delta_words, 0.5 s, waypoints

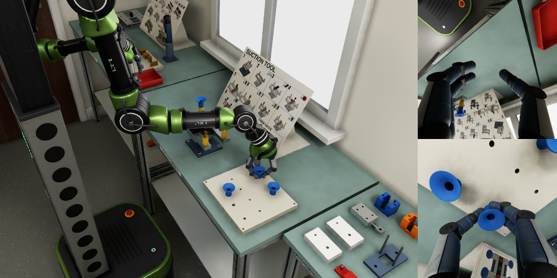R 175 919 936, 0 100 -1, -96 0 28, 8, tips 0 -12 144, 12 11 145, -12 17 147. L -300 782 1387, 24 97 10, 16 -14 98, 42, tips 0 30 145, 12 -29 146, -12 -29 146. Base. Camera 970, 0 63 78, 100 1 0

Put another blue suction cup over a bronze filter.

R left 69 up 82 away 68 tipleft 1 close 8t500519491i500489495m500478490 L right 0 open 1t500500500i500501500m500501500 B500500500
